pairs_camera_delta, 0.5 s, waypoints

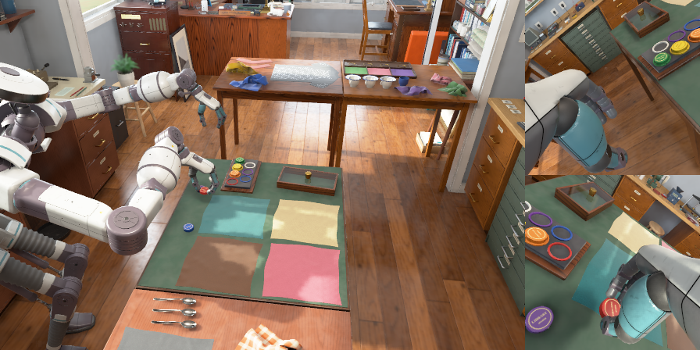R -238 51 1685, -1 84 55, 99 9 -12, 30, tips 21 32 153, 30 83 154, 6 82 154. L -258 -260 2083, 0 83 55, -99 -9 13, 54, tips 22 -21 154, 30 -95 155, 6 -96 154. Base. Camera 1849, 0 -84 -55

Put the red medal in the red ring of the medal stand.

R: position x=+71 y=-51 z=+73 rotation rx=+0.1 ry=+0.7 rz=-0.4 grip=-14 thumb thumb_x=+0 thumb_y=+11 thumb_z=-2 index index_x=+0 index_y=-6 index_z=-2 middle middle_x=+0 middle_y=-3 middle_z=-1 | L: position x=+0 y=+0 z=+0 rotation rx=-0.4 ry=-0.5 rz=-0.7 grip=+1 thumb thumb_x=+0 thumb_y=+0 thumb_z=+0 index index_x=+0 index_y=+0 index_z=+0 middle middle_x=+0 middle_y=+0 middle_z=+0 | base forward=+0 left=+0 turn_left=+0.0
